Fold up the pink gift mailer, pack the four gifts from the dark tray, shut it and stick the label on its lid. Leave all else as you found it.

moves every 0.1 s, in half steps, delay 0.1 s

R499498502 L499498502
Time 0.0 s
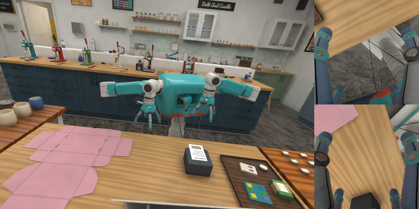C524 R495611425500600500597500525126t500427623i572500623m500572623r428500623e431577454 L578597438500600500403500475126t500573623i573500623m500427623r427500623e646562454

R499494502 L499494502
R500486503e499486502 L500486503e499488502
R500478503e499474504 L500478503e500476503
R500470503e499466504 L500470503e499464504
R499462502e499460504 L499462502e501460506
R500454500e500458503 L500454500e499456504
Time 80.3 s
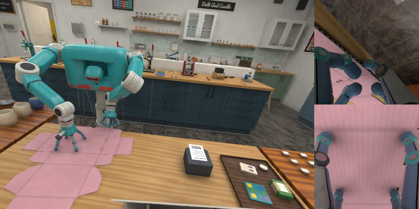C524 R389646409500600500427500568126t500427623i573500623m500573623r427500623e332558436 L430647454501593463496537593008t500502625i519500591m500481591r481500591e471555433

L500484494
L500484492t500495497
Ri500500501 L500484492
Rr501500501 Lt500493496
Rm500499502
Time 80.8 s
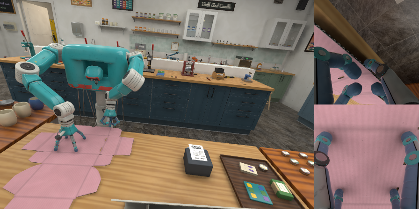C524 R389646409500600500427500568126t500427623i573500623m500573623r427500623e332558436 L430645453501593463496537593009t500503625i519500591m500481591r481500591e471552432

L498496498t500492496
Ri499500500m500498501
Lt500492495
hold
hold
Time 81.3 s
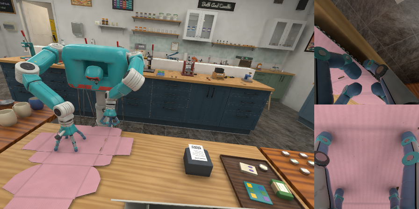C524 R389646409501600500427500568126t500427623i573500623m500572624r428500624e331558436 L430645453501593463496537593007t500501623i519500591m500481591r481500591e471552432

R500506504i499500500m500499500r500500499
R500508504
R500508504m500499500
R500510504 L498494498
Rm500498500 L496494496
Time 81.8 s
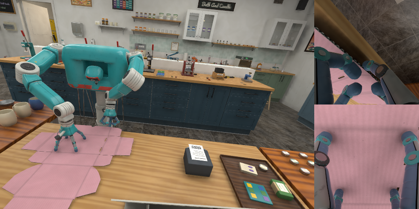C524 R389646409501600500427500568126t500427623i573500623m500573623r427500623e332558436 L430645453501593463496537593006t500500623i519500591m500481591r481500591e471552432

Ri498500500 L492492496
L490492494t500494497
Rr501500501 L490490492
Ri498500501m500497501 L494488492
L496486490
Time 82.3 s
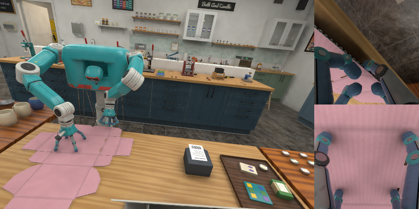C524 R389646409500600500427500568126t500427623i573500622m500574622r427500623e332558436 L429644452501593463496537593006t500500624i519500591m500481591r481500591e471551432

Ri497500502m500497502 L498484488
L498484486
L498484486
R498508506m500496502 L498482486
L498482486t500493496
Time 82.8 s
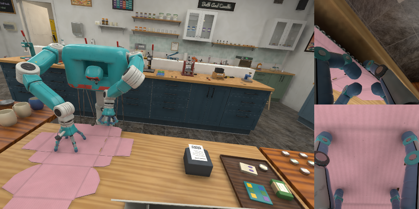C524 R389646409500600500427500569126t500427623i573500623m500573623r427500623e332558436 L428641449501593463496537593007t500500624i519500591m500481591r481500591e472547431

L498482486
Ri496500502 L498480486
L498482486t500493495
L498482484
Rm500497501 L498484484
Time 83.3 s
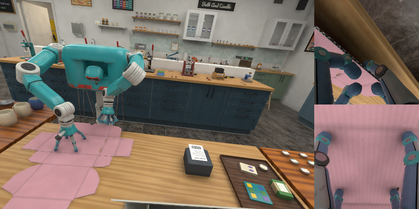C524 R389646409500600500427500569126t500427623i573500623m500573623r427500623e332558436 L428637446501593463496537593006t500500623i519500591m500481591r481500591e473543431

Rt500501501 L498488490
hold
Ri495500501
hold
L500496496t500495497
L500492490502500500500
